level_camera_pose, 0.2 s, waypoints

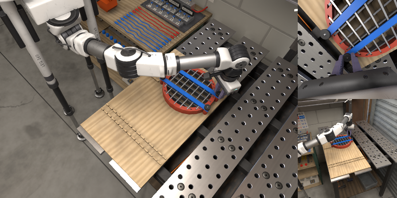R 302 793 512, 0 100 0, -37 0 93, 23. Base. Camera 859, 1 85 52, 100 -1 0
R576698378500600500463500593023 B500500500

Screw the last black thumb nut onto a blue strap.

R575698378499600500461500592000
